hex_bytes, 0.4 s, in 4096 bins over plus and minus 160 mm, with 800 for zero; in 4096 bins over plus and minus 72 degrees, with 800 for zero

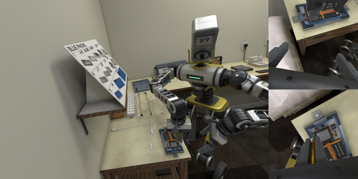R 144 550 508, 0 100 -1, -98 0 21, 9. L 245 544 476, -54 79 29, 47 0 88, 110. Base. Camera 612, -7 41 91, 99 17 0

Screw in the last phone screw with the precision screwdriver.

7FE8008047FD8012CBFFA800800800800800800000800800800
